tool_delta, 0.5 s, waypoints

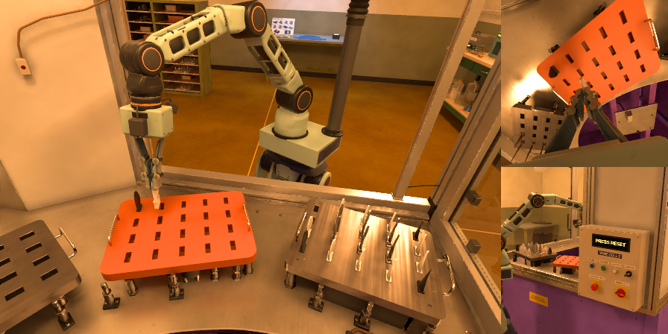R -225 406 554, -3 99 -17, 98 0 -18, 4. Base. Camera 637, 2 54 84, 100 -3 0

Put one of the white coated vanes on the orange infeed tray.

R493436547499499491496 B500500500
